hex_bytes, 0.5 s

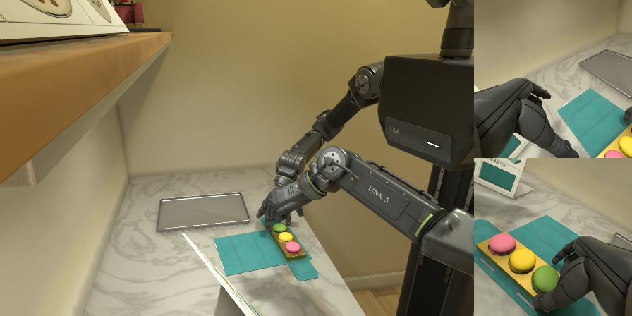R 116 557 836, 16 94 -31, -89 0 -46, 36, tips 13 6 105, 13 72 105, 5 36 62, -9 34 55, -18 33 50. L 94 410 663, -4 92 40, 100 1 8, 61, tips 13 11 103, 13 -89 104, 5 -36 62, -8 -33 56, -18 -33 50. Base. Camera 1408, -1 37 93, 100 2 0

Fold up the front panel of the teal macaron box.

8008008008008008008C780080080080080080080080080080080080080080080074BA07AFE89397D6B93E4800800800800800800800800800800800800800800800800800800
